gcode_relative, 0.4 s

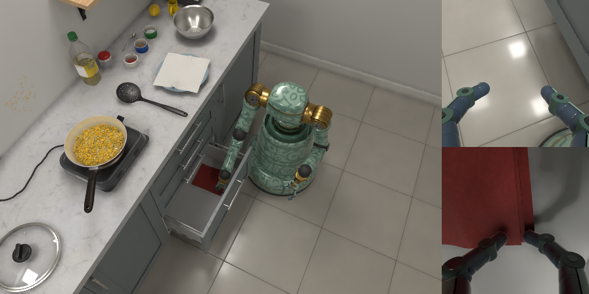R 439 -231 201, 25 -11 -96, 0 99 -11, 12, tips 0 -12 96, 0 11 97. L 417 151 464, 60 -25 -76, -39 -92 0, 40, tips 0 25 97, 0 -25 97. Camera 1258 266 2193, -47 -27 -84, -45 89 -3

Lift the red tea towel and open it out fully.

T1 G91 G1 X-0.2 Y-1.0 Z-2.9 A0.3 B0.1 C0.0 S13.9
T1 M100 (thumb) 0.0 -1.1 0.1
T1 M100 (index) 0.0 2.3 0.1
T2 G91 G1 X0.0 Y0.0 Z0.0 A0.0 B0.0 C0.0 S40.3
